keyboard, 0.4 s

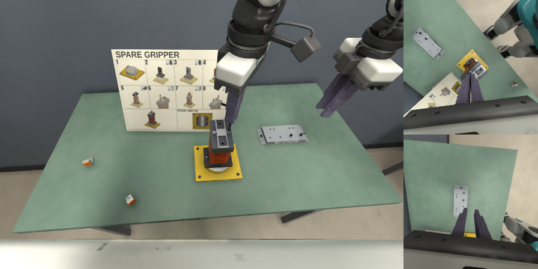R 351 346 338, 0 100 0, 0 0 -100, 22. L 73 307 276, 0 100 0, -51 0 -86, 4. Base. Head 0 54. Camera 1358, 0 81 58, 100 0 0

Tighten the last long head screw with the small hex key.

L> f1 e43 x4
